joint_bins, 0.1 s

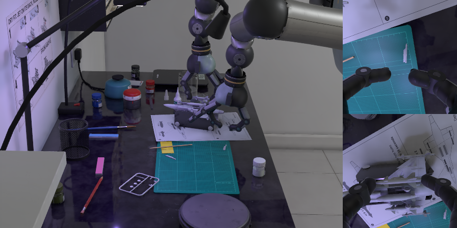R joints 112 31 -120 104 -68 16 -3, 512 -173 842, -5 0 -100, -96 27 4, 57, tips 0 -40 145, 23 92 137, 0 35 146, -23 94 137. L joints 104 16 -110 114 -67 -1 170, 449 15 815, 11 -6 -99, -95 29 -12, 20, tips 0 19 129, 23 -102 130, 0 -18 131, -23 -103 129. Torso joints 633. Base. Camera 609 1398 1476, 0 -91 -41, -100 -1 1

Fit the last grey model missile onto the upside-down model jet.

128 128 128 128 128 128 128 85 128 128 128 128 128 128 128 128 128 128 128 128 123 126 125 125 130 123 128 40 128 128 128 128 128 128 128 128 128 128 128 128 128 128 128 128
